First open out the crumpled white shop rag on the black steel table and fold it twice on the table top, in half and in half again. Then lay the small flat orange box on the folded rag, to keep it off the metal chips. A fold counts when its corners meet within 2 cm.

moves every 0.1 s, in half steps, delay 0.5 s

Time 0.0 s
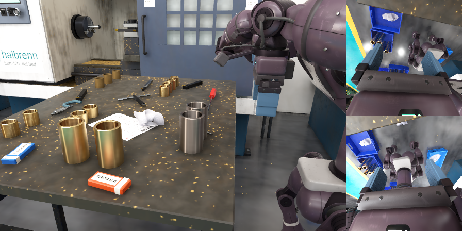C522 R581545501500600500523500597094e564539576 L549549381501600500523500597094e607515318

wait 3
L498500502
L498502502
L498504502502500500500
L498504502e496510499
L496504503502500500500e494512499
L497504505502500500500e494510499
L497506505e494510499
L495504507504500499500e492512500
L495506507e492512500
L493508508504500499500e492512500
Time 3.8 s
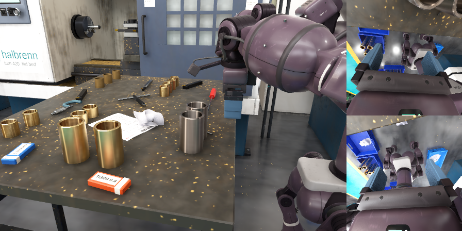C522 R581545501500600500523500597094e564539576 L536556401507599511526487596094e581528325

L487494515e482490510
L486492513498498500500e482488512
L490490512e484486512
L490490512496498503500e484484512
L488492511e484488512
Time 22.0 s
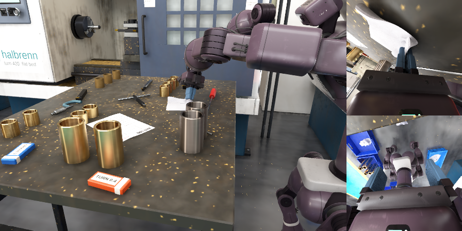C522 R581545501500600500523500597094e564539576 L515588512481584450589537527003e532523453

L505494503
L505494505
L505494505
L506494507502500500500
L506492507
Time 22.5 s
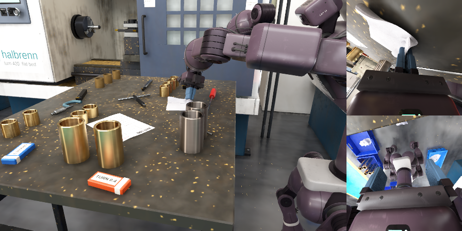C522 R581545501500600500523500597094e564539576 L515588512481584449589537527003e532523453

L508482509508500498500
L513470512515498495540
L513458512523494493540
L511452506529488494540
L499446486536472498535e477470427
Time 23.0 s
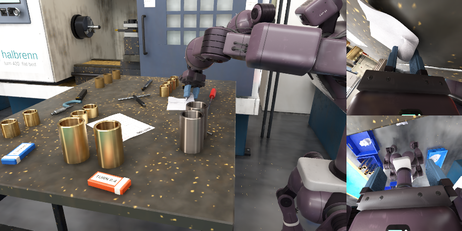C522 R581545501500600500523500597094e564539576 L517586514481584450589536527030e533522454

L489442468541456500500e472468406
L480438455543444499500e475474393
L478440456542442495500e481484392
L482448461533450493500e489488408
L488464470525462493500e492494434
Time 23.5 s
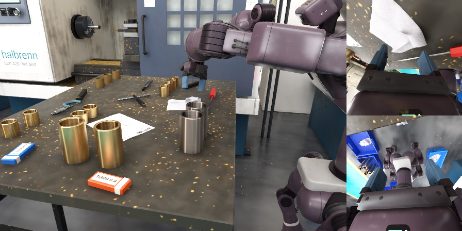C522 R581545501500600500523500597094e564539576 L519575515488594469586525543087e529517444

L491482486513478495500
hold
L502496500
hold
L500506500500498500460
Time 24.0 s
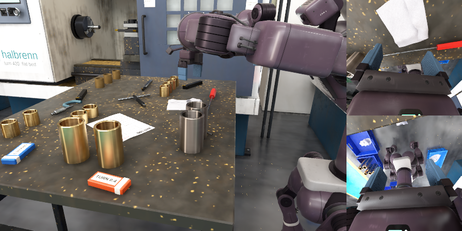C522 R581545501500600500523500597094e564539576 L515561505499600498557502582093e525512419

L497526505504486499460
L498546509510472498460
L498562509514462497500
L496568511514458497460
L497568513513456495460e496536491
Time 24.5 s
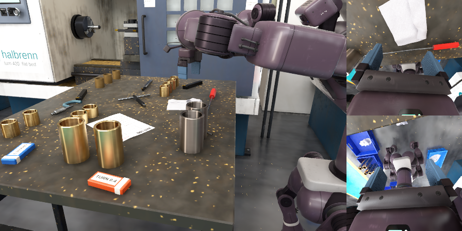C522 R581545501500600500523500597094e564539576 L515560504500600500554500584093e525512418

L499566513513458495460e498534492
L497558507511468496460
L499548504507480496463
L498540502506490499500
L498536502502496500500
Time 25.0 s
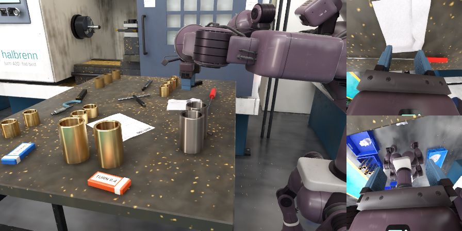C522 R581545501500600500523500597094e564539576 L514578507501599512519488597051e523521416

L500534500500498500500
L500532502500500500506
L500520500
L500508500500500500500
hold
